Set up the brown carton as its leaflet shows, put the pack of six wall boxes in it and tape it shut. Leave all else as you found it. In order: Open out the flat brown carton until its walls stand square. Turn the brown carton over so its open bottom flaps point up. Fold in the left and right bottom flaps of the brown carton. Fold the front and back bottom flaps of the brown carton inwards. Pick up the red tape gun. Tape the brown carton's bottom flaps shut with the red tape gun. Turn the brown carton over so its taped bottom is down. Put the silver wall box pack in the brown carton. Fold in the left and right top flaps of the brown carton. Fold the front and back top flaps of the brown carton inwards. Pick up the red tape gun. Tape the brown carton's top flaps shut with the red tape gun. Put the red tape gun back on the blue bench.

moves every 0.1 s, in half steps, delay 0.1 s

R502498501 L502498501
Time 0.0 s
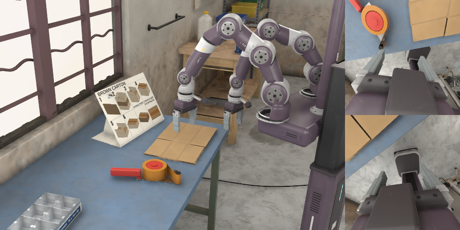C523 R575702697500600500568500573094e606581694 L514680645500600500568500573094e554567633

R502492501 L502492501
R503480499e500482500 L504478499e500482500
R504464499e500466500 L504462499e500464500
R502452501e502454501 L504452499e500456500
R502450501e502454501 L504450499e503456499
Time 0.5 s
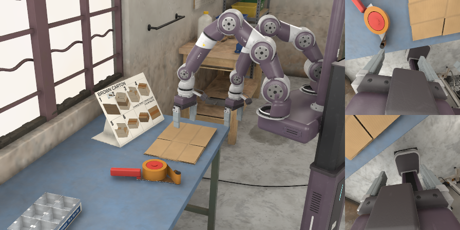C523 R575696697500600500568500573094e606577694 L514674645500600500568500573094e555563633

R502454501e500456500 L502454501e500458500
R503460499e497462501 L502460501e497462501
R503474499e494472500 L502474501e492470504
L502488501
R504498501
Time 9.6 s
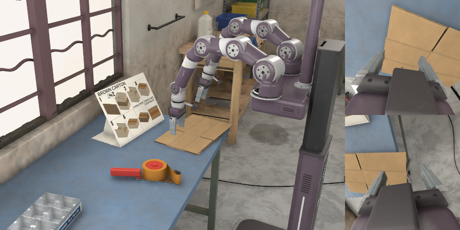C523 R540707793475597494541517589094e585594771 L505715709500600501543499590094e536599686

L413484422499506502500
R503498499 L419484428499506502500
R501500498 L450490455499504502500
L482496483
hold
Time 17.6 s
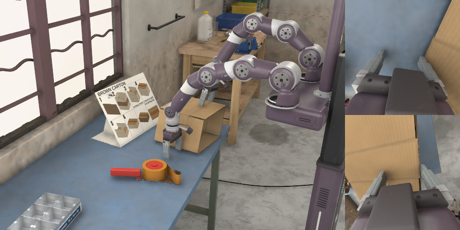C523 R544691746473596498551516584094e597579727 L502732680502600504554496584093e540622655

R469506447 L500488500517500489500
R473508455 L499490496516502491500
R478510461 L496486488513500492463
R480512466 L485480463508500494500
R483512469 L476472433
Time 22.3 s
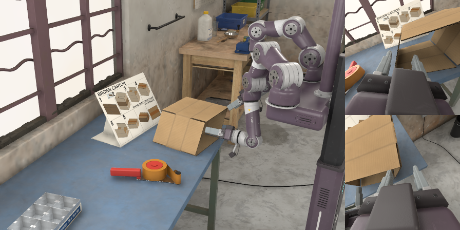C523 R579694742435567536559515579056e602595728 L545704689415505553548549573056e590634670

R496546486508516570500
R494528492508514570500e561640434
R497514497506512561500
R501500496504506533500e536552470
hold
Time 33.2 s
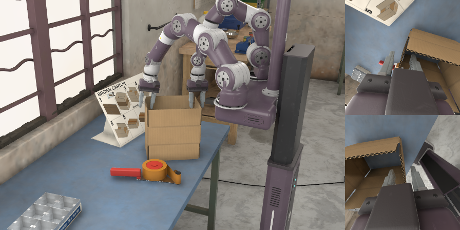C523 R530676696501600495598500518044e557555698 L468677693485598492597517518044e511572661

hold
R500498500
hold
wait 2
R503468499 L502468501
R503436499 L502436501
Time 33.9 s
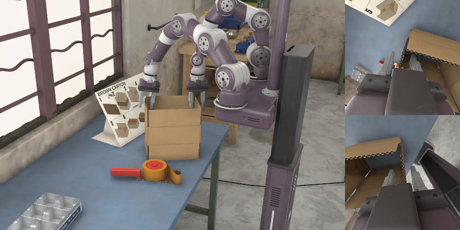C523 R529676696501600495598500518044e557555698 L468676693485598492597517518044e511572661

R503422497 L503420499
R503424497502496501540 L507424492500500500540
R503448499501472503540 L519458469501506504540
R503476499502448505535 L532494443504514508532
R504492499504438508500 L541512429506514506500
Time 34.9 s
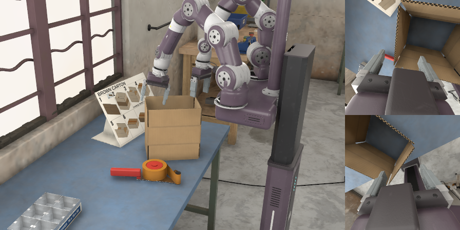C523 R532660695493600498558506581094e573544697 L477663677479598498597521510093e521553648

R518514498508438507500
R519514494508436507500
R517510493508438507500
R514508496508442507500
R507504498505466504500
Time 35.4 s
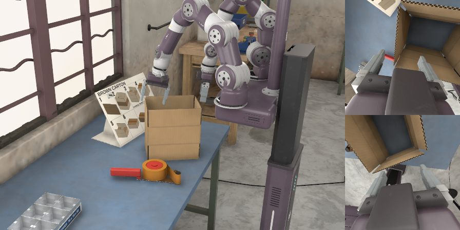C523 R537664695487599499500501600094e573544696 L477663677479598498597521510093e521554647

R503500499502490501500
hold
R503498499500500500500
hold
hold
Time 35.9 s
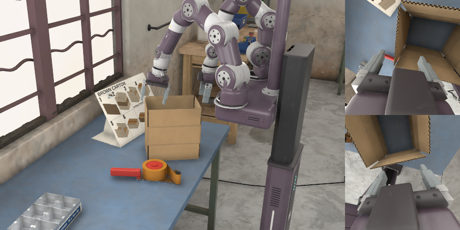C523 R537665695487599499490500599094e573544696 L477663677479598498597521510093e521554647

R504524499500496500500e466510499 L505522491500496500500e501500498
R506548500500492500500 L507546486500492500500e485524514
R503556499 L505556491
R496548499 L507548498
R480522497499500502500 L525526502
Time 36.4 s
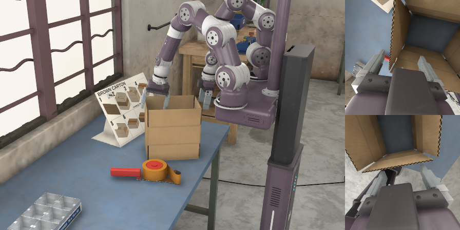C523 R537674695487599499487500599094e567550696 L478672675480598497597521513093e518558650

R462500493499500504500 L545506505
R455498491500500506500 L551500505501500496500
R453510490499500508500 L547504504501500492500
R452526492499500510500 L543506504503500486500
R461536495498500512500 L537506504504500482500
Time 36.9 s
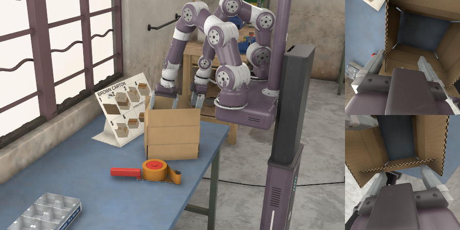C523 R526679693483599498486500599094e561556695 L489676677483599498598517513094e521559652

R476540496498500512500 L533508503502500482500
R492538497499502510500 L531508502502500482500
R504528499500502506500 L530514504503500484500
R508516501501500504500 L528522503502500488500
L527532503
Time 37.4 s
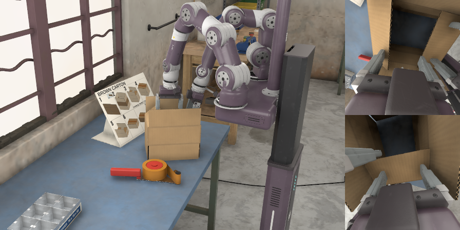C523 R521687692474597497487500599094e565568695 L497679678497600500599502514094e520559654

L523536501
L516536501
R508502501500500500460 L512534502
R511482504500500500460 L508524501
R511452506501500498460 L504516499
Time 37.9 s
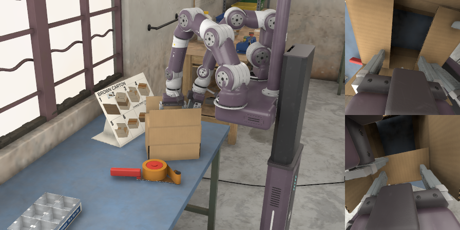C523 R522687693474596496487500599076e568570696 L501688679499600500599501514093e518566658

R506424513497500497460e509432510 Le496508501
R501410522492500493460 L503504499
R493410540488500492477
R486424559487500489500
R482448578487498489500
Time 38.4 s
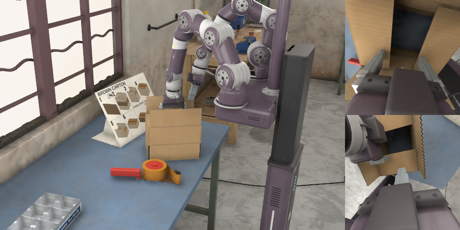C523 R522666700478597489487508599000e574555699 L501689679499600500599501514093e518567659

R482480589489498490500
R482510585492500493500
R484536566
R493554525501500498500
R504558482
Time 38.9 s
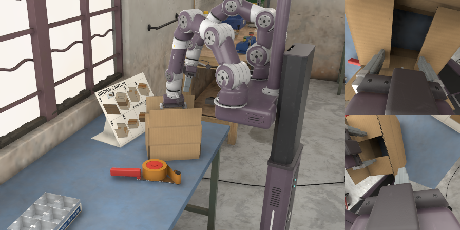C523 R517666719484597481486517598000e568558711 L501689679500600500599500514093e518567659

R510532453
R512502441
R512502441
R509512448
R506526458
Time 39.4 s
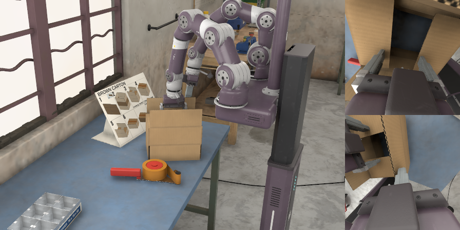C523 R519674707484597482486516598000e566561707 L502689678500600500599500514094e518567659

R506542464
R507550475
R505548485
R504540493
R504534499 L498494499
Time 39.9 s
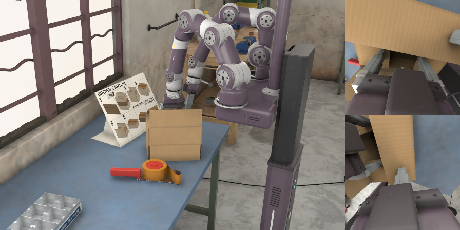C523 R519682700484597481486517598000e562566704 L502689679500600500599500514094e518567659

R503526503 L500456494
R501516503 L502414488
R503510499 L505398480504500501500
L506398464508500501500
L511418443511500499500
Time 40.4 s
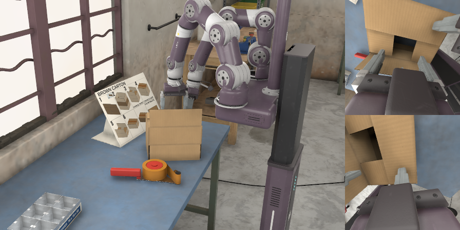C523 R519687701484597481486517598000e561570705 L502674676499600502599501514093e524555651

L520444424511500499500
L526486418515500501500
Re467490510 L526526424514500503500
L515554461509500503500
L507562504
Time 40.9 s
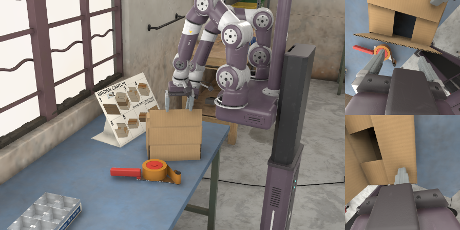C523 R519687700484597481486517598000e558569705 L508667656498599516599500514093e532545631

L502534539502500501500
L495504558
L492500561
L491510558
L491526550
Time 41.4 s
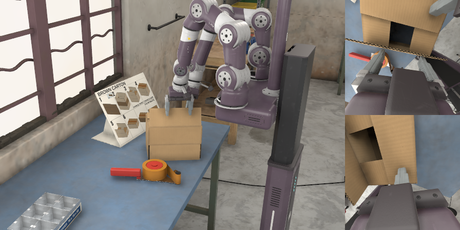C523 R519687701484597482486516598000e557568706 L507673666498599517599500514093e528553638

L492538542
L494544530
L497546520
L497538509
L497530501499500502500
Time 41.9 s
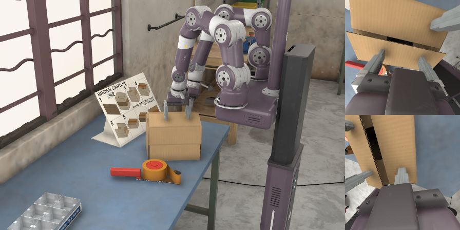C523 R519687700484597482486516598000e557568705 L506683676498598517599499514094e524562647

L498522499
R502506501 L500516500
hold
hold
R500478506 L501478490
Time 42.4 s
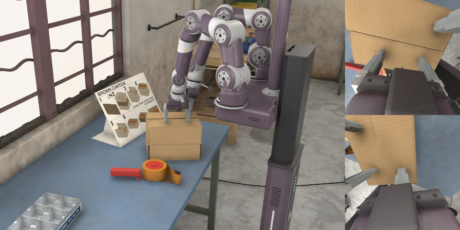C523 R519687700484597481486517598000e557568706 L506687677498598517599500514094e524566648

R501446511 L502448482
R499422515 L504426476
R499408523500502500540 L503412465500496500472
R505414554500506500540 L487434434497470497500
R510430588503508499540 L463466405494442494500
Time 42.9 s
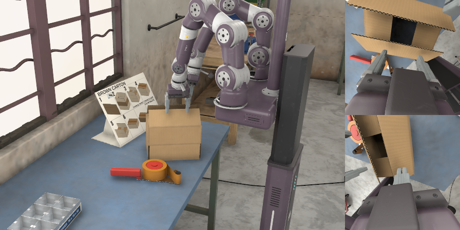C523 R519669705483597481487517598018e563556706 L505670670497598518598500518068e528552641

R511454611505512498540 L445500395492430493500
R511476622505514498538 L434528395492430493500
R514488625506512496500 L428552408494432494500
R515492628508510494500 L426566420493436496500
R518494627511506493500 L426576432493442496500
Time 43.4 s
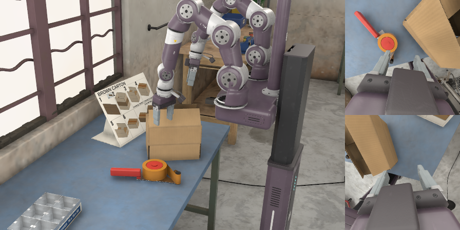C523 R522660733483597485497514599080e569551717 L490674646496599511572495569065e515552629

R521494630511502491500 L425584443493446496500
R521492630512496489500 L426588451493452496500
R522492628513490487500 L426588456492454497500
R524488629514486484500 L426590451492450497500
R524486620515484482500 L432584451492452497500
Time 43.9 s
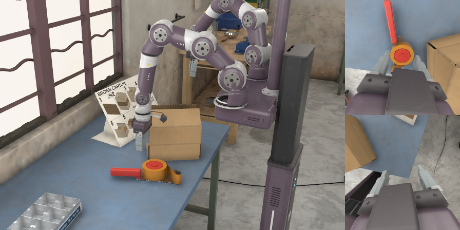C523 R527658772492600494495505600080e567556733 L467700630499600503526497597065e490573625

R518490576511490487500 L459550467494470500500
R510496527 L487514487
hold
R506498500 Le490496499
Le490500499
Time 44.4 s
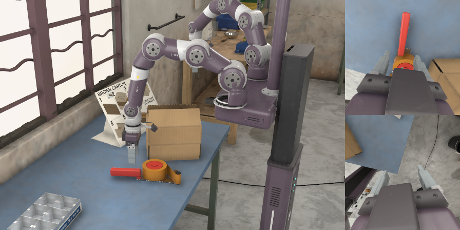C523 R530656785500600500489500599080e566560740 L460709625500600500508500600065e483586621

hold
hold
R500500500
hold
hold
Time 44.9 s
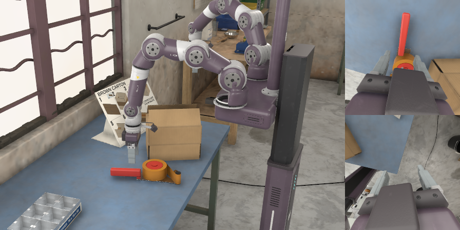C523 R529657785500600500489500599080e565560740 L459709625500600500508500600065e483586622

hold
L503526497500498500500
L508554496500494500500
L508562494502492501500
L509562492502494501500
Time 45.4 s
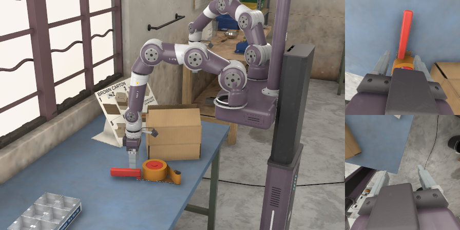C523 R529657785500600500489500599080e565560740 L460717624500600500505500600065e481591622

L506562494
L505560498
L502542501
L500522500
L500508500
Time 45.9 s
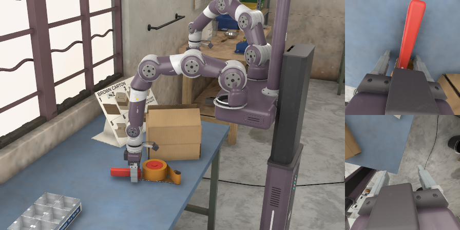C523 R529657785500600500489500599080e565560740 L461732623500600500504500600065e479606621

hold
hold
L503502499500498500460
L503502499498498499460
L503502499498500499460
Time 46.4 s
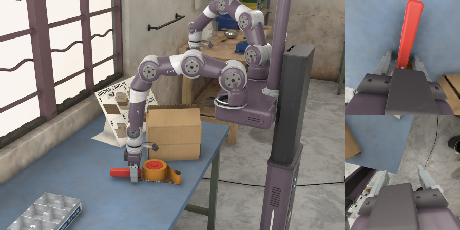C523 R529657785500600500489500599080e565560740 L461732623500600501503499600043e479607621

L503502499499500502473
hold
L503502499500500500500
hold
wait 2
L503498499
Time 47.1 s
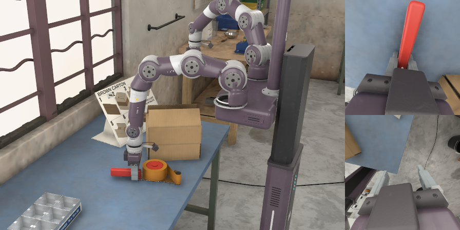C523 R529657785500600500489500599080e565560740 L461732623500600500503500600026e479607621

L503492499
L503480499
L500466500
L500454500
L504444499
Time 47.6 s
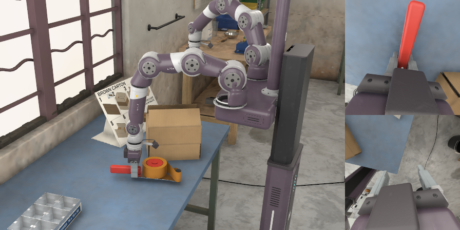C523 R529657785500600500489500599080e565560740 L461727623499600500503500600026e479603621

L503432499
L501422503
L503400516501504498500
L507382530500510500500
L509378541500512500500
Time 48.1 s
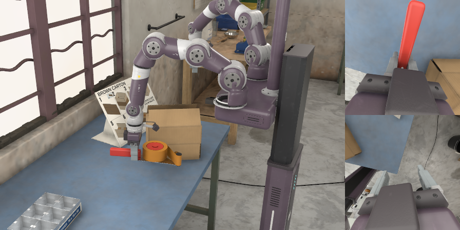C523 R529657785500600500489500599080e565560740 L461708625499600500504500600026e484584622

L510380550501514498500
L512382557501518498500
L515386560501518498500
L519388561503518499500
L524388565502520501500
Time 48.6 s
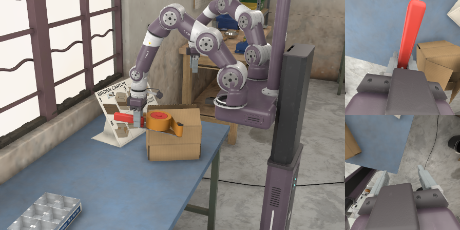C523 R529657785500600500489500599080e565560740 L464673641497600500521500598026e500559629

L527388569503522503500
L530390572504522506500
L534398575506524508500
L535402577509524511500
L540404581514526515500
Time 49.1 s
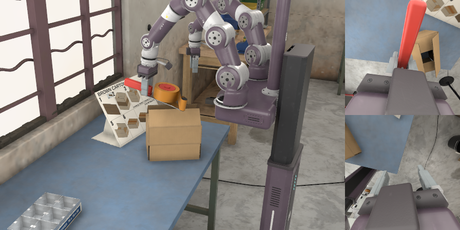C523 R529657785500600500489500599080e565560740 L472644661490599504541500591026e521542632

L546408581516528520500
L556414585521530526500
L564420590528532529500
L573432590534534531500
L577442590538534530500
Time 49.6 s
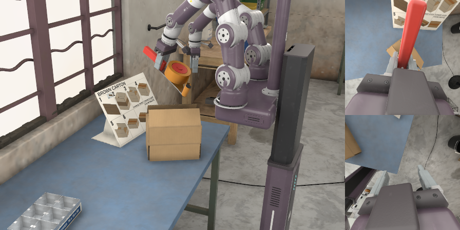C523 R529657785500600500489500599080e565560740 L487621685469591529565497576026e543533626

L566462567533528522500
L550480545523520514500
L543488536520516511500
L543488536518516508500
L545488534518516510500
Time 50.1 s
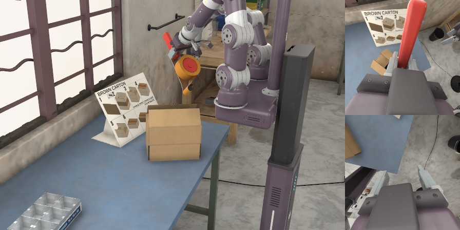C523 R529657785500600500489500599080e565560740 L500615699463574556579494561026e552531619

L566492548526522515500
L599496570542530521500
L615496577552536520500
L618492574560540516500
Re500498500 L610482569563538513500e490550598
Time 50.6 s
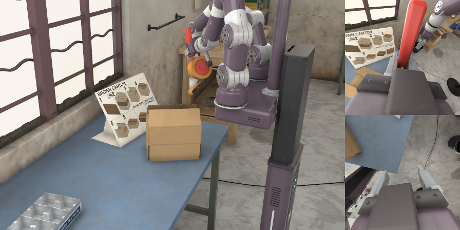C523 R529657785500600500489500599080e565560740 L520614714468544584592492539026e552534626

L596468565564534509500
L564472541547524505500
L527486513520512503500
L507494498
hold
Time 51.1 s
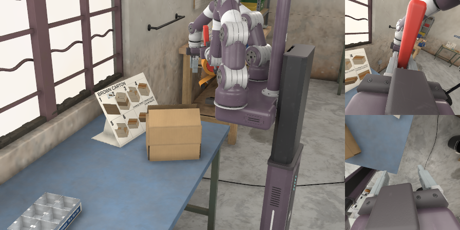C523 R529657786500600500489500599080e565560740 L540610729489501599599488511026e551545647

L501496496503500499500
L501496498
B499502500
B494510499
B487522497
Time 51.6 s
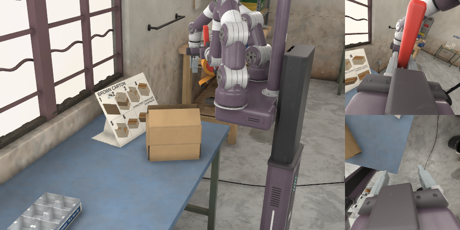C523 R529657785500600499489500599080e565560740 L540610728489500599599488511026e551545647

B479534496
B474542496
B473545496
B475542496
R499504508500500500500 B480533496
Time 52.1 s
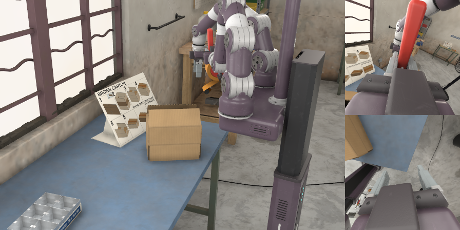C523 R534656760500600500491500600080e568560718 L543609702490499600599488510026e552545625

B488520497
hold
hold
R500502506
hold
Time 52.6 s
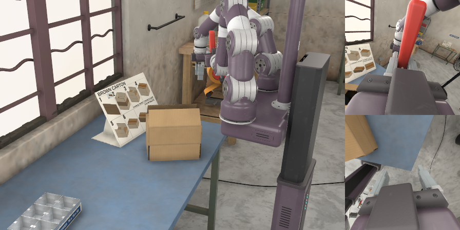C523 R535657754500600500491500600080e570560707 L544609696491500600599488509026e553545615

hold
hold
hold
hold
R483510452500492500500 L510552514496502499500
